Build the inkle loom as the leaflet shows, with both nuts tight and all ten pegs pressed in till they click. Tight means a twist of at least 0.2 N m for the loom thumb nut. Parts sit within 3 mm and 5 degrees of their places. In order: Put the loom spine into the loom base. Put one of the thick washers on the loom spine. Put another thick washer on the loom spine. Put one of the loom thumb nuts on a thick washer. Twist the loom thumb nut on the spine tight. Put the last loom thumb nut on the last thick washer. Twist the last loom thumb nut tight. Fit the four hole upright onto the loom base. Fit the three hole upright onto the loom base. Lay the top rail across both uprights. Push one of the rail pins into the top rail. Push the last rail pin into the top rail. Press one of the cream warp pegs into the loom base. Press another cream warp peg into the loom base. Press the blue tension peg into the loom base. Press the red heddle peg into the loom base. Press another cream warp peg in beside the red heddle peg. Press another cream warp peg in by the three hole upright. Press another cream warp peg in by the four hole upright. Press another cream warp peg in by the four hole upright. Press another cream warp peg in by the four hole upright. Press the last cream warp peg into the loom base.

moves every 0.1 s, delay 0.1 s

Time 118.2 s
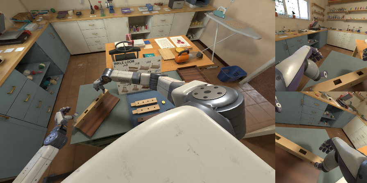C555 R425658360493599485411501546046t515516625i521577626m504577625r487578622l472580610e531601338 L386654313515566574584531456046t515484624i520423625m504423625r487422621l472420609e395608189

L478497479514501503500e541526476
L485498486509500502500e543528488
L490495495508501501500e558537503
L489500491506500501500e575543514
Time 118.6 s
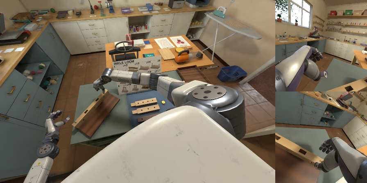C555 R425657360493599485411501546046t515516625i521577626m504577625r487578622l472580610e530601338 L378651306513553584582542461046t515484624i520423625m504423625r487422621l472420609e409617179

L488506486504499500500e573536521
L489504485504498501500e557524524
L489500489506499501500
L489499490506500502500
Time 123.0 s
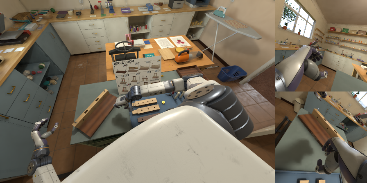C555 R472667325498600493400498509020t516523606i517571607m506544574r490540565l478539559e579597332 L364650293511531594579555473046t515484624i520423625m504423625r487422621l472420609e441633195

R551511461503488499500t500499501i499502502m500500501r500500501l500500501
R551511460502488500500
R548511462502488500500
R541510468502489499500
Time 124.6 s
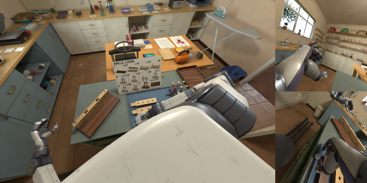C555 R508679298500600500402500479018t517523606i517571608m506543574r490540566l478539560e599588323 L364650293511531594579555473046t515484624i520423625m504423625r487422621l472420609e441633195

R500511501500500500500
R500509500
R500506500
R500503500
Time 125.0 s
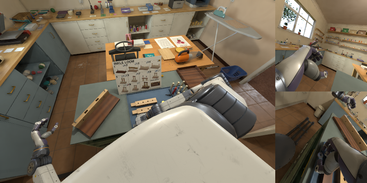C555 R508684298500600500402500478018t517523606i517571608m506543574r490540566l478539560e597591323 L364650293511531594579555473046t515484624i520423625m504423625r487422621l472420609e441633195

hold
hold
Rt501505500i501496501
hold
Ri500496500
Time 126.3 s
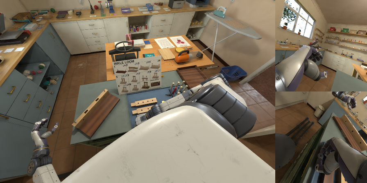C555 R508685298500600500402500478011t517526606i518560607m506543574r490540566l478539560e597591323 L364650293511531594579555473046t515484624i520423625m504423625r487422621l472420609e441633195

R501497501i501495500
R500494501t500502500i500499499
R499491502t500505499i500498498m500500497r500500497l501500497
R499488504
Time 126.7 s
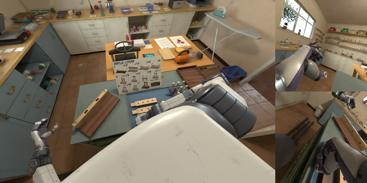C555 R508683298500600500402500478010t518526607i519557608m506543574r490540566l478539560e598590323 L364650293511531594579555473046t515484624i520423625m504423625r487422621l472420609e440633195

R498487506t500505498i500496498m500500497
R498491504m500500497r500500497l500500497
R499496502m500500497
Rt500502498i501494497m500500497r500500497
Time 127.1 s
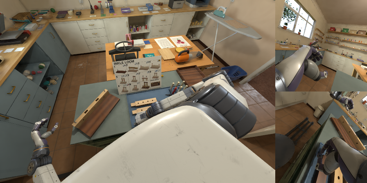C555 R508679300500600500402500478008t518529607i518559609m506544570r491540562l479539556e598587325 L364650293511531594579555473046t515484624i520423625m504423625r487422621l472420609e441633195

Rm500500497r500500497l500501498
hold
R499498501m500500497r499501498
R497493502m500501498l500501499
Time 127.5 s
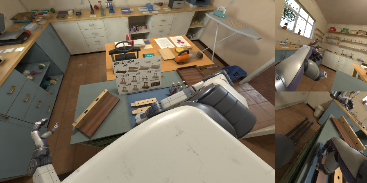C555 R508679300500600500402500478008t518528607i518559609m506544566r491540559l479540553e598587325 L364650293511531594579555473046t515484624i520423625m504423625r487422621l472420609e440633195

R488487510
R474483521t499502498r500501499l500501499
R462483533500505500500
R456486540500511500500
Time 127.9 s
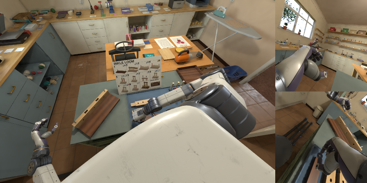C555 R501674306500600500402500479008t518528607i518559609m506544565r490541558l478541552e595586328 L364650293511531594579555473046t515484624i520423625m504423625r487422621l472420609e440633196

R454489543500518500500
R452488541500523500500e472524504
R452487540500526500500e469526502
R452485542501527500500e465527501
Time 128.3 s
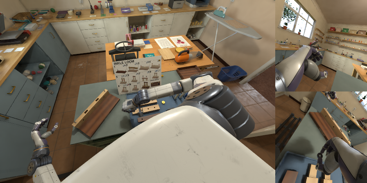C555 R482669322500600499400500505008t517528607i518559609m506545565r490542557l478541552e586593331 L364650293511531594579555473046t515484624i520423625m504423625r487422621l472420609e440633195

R452486542501527500500e461527500
R451487542501527500500
R450488541501527500500
R450489541501527500500
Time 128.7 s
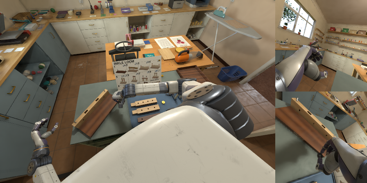C555 R462663338500600499409501540008t517528607i518559609m506545565r490542557l478541552e570604331 L364650293511531594579555473046t515484624i520423625m504423625r487422621l472420609e441633195

R451489541501526500500
R452489541501524500500
R453489541501518500500e442499503
R455490540501511500500e446491507
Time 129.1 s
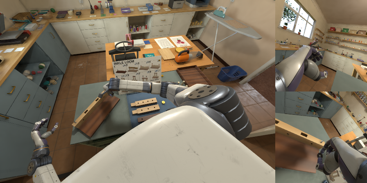C555 R443659355500600499428501569008t517528607i518559609m506545565r490542557l478541552e547611330 L364650293511531594579555473046t515484624i520423625m504423625r487422621l472420609e441633195

R464496534
R476506522
R489513510
R496513503
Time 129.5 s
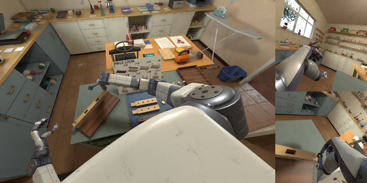C555 R430658366500600499432501573008t517528607i518559609m506545565r490542557l478541552e529607332 L364650293511531594579555473046t515484624i520423625m504423625r487422621l472420609e441633195

R499509500
R500505500
hold
hold
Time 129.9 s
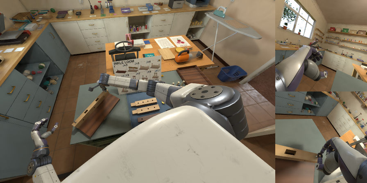C555 R429661367500600500432500573008t517528607i518559609m506545565r490542557l478541552e527608331 L364650293511531594579555473046t515484624i520423625m504423625r487422621l472420609e440633195

hold
hold
R501502501501501502500
R500504502503501504500
R500506502503500505500
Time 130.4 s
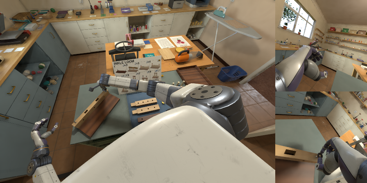C555 R429662367498600501433499574008t517528607i518559609m506545565r490542557l478541552e528608331 L364650293511531594579555473046t515484624i520423625m504423625r487422621l472420609e441633195

R500505501t499501499r500501500
Rt499500499i501495497m500500501r500501501l501500501
Rm500500502r500500502l501499501
R499501500l501499502
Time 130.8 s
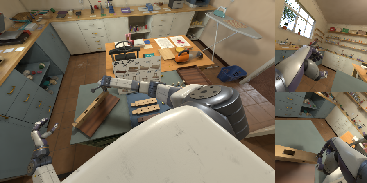C555 R429663367495600503432494573009t517528607i518559608m506544565r490542558l479541553e529610330 L364650293511531594579555473046t515484624i520423625m504423625r487422621l472420609e440633195

Rm500499502
hold
R500500499
hold
R501501500
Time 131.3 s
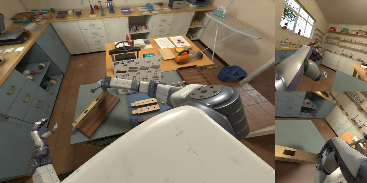C555 R429664367495600503432494573008t517527607i518558608m506543567r490542560l479540554e529610330 L364650293511531594579555473046t515484624i520423625m504423625r487422621l472420609e440633195

hold
R500501501
R499502500
R499504500
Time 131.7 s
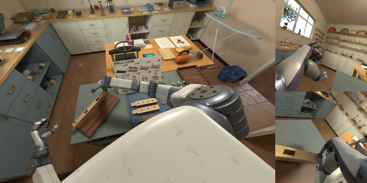C555 R429664367495600503432494573008t517527607i518558608m506543567r490542560l479540554e529610330 L364650293511531594579555473046t515484624i520423625m504423625r487422621l472420609e440633195

R500506500
R501506500
R501506500
R500505500
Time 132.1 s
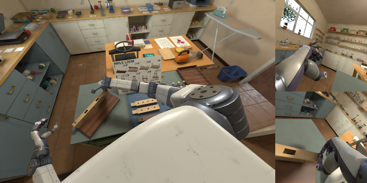C555 R429666367495600503432495573008t517527607i518558608m506543567r490542560l479540554e529610329 L364650293511531594579555473046t515484624i520423625m504423625r487422621l472420609e441633195

R500505500
hold
hold
hold
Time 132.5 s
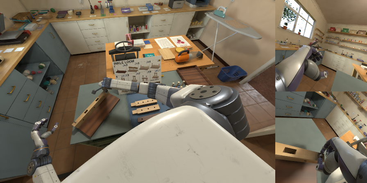C555 R429668367495600503432495573008t517527607i518558608m506543567r490542560l479540554e529611329 L364650293511531594579555473046t515484624i520423625m504423625r487422621l472420609e441633195

Ri501498499r500500501
Rt500501500i500499500r500500501
Rt500498500i500502500r500500499
Rt499496500i499504500r500500499
Rt499492501i498511500m500500501r500500501l500500501
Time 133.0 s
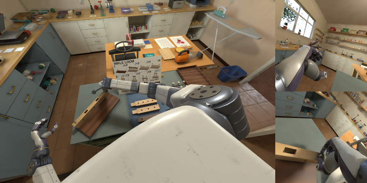C555 R429668367495600503432494573009t517527607i518559608m506543567r490542560l479540554e529611329 L364650293511531594579555473046t515484624i520423625m504423625r487422621l472420609e440633195

Rt500497500m500500504l500500502
Rt501500500m500500505r500500502
Rm500500505r500500502
Rl500500502
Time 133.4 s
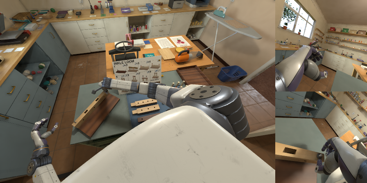C555 R429668367495600503432494573019t517523607i517569608m506543571r490541561l479540556e529611329 L364650293511531594579555473046t515484624i520423625m504423625r487422621l472420609e440633195

R499500500m500500502r500500502e497508489
Rr500500502e494516480
Rl500500501e492519474
Rr500500502e491517474
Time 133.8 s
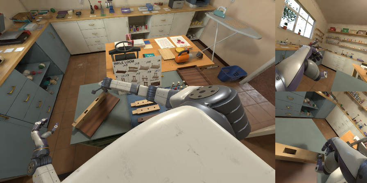C555 R429668367495600503432495573018t517523607i517570608m506543574r490541564l478540558e527614325 L364650293511531594579555473046t515484624i520423625m504423625r487422621l472420609e440633195

Rr500499501l500499501e490516473
Rr500499501e488514473
Rr500499501e487512473
Rl501500501e485510473
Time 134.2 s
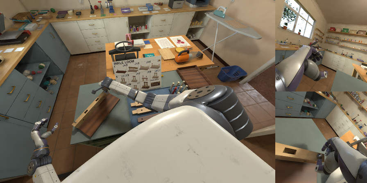C555 R429668367495600502432495573018t517523607i517570608m506543574r490541565l478539559e524620314 L364650293511531594579555473046t515484624i520423625m504423625r487422621l472420609e440633195

R500499499e486508477
R500497499e493504488
R499493499e500500501
R500486499e505497511
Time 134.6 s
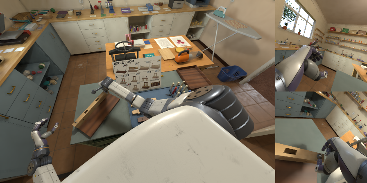C555 R429667367495600503432495573018t517523607i517570608m506543574r490540566l479539560e519623306 L364650293511531594579555473046t515484624i520423625m504423625r487422621l472420609e441633196

R503481499500501500500e511496515
R513481496500504500500e520498515
R527486494500509500500e532501514
R545496489499514500500e542509499
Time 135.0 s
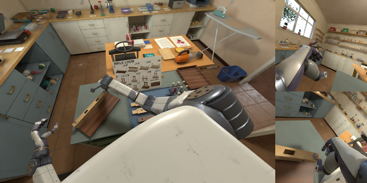C555 R430661366495600503434494575018t517523607i517570608m506543574r490540566l479539560e524622310 L364650293511531594579555473046t515484624i520423625m504423625r487422621l472420609e441633195

R558506485499518500500e544517479
R566510482498520500500
R567509482499521500500
R567509484499520499500
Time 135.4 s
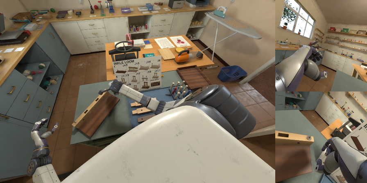C555 R455662360495600503456495590018t517523607i517570608m506543574r490540566l479539560e541628305 L364650293511531594579555473046t515484624i520423625m504423625r487422621l472420609e440633195

R566511485499520499500
R565512485499521499500
R564512485499521499500
R565511485499521499500
